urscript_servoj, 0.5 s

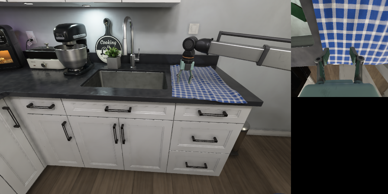R joints -61 94 197 197 -2 -93 64, 468 746 974, 3 0 -100, -5 -100 0, 60. Torso joints 656. Base. Camera -341 946 1314, 87 5 -50, 6 -100 1
servoj([-1.0683, 1.6358, 0.197, 0.197, -0.0285, -1.6186, 1.1155])
rq_move(96)
set_torso([0.656])
set_base([0.000, 0.000, 0.0000])

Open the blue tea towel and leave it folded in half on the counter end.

servoj([-1.1008, 1.5881, 0.198, 0.198, 0.0237, -1.6004, 1.1497])
set_base([0.000, 0.000, 0.0001])
